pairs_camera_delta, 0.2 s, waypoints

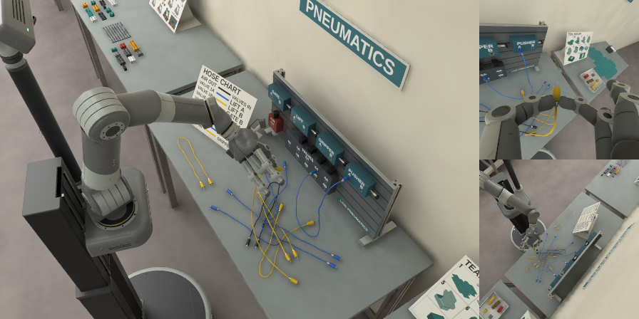R 111 32 1357, 73 63 25, -13 49 -86, 5, tips 0 -19 159, 30 95 176, 0 9 162, -30 95 176. Base. Camera 1515, -2 -64 -76

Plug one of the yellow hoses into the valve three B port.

position x=+11 y=+2 z=+64 rotation rx=-0.1 ry=+2.0 rz=-6.0 grip=-5 thumb thumb_x=+0 thumb_y=+22 thumb_z=-15 middle middle_x=+0 middle_y=-33 middle_z=-28 ring ring_x=+0 ring_y=+0 ring_z=+0 | base forward=+0 left=+0 turn_left=+0.0
